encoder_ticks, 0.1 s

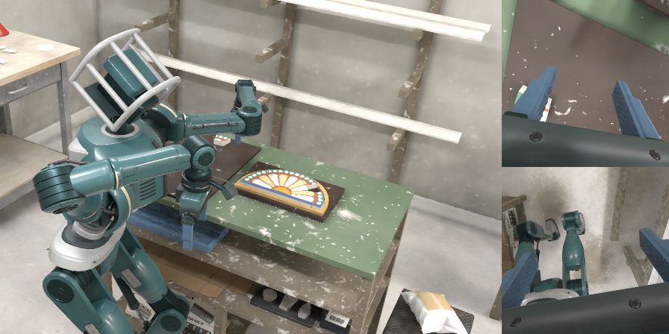R joints -9 128 37 118 -45 91 -136, 321 -265 1137, 0 0 -100, 0 -100 0, 110. L joints 89 27 91 82 90 89 -113, 243 676 910, 0 0 -100, -8 -100 0, 62. Torso joints 353. Base. Camera 606 -1356 1965, -13 86 -50, 98 20 8
1945,3508,2475,3389,1534,3084,506,110,3064,2351,3088,2977,3076,3062,767,62,353,0,0,2048

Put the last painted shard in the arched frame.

1945,3508,2474,3389,1533,3084,506,110,3063,2461,3090,2905,3074,3060,706,62,353,0,0,2048
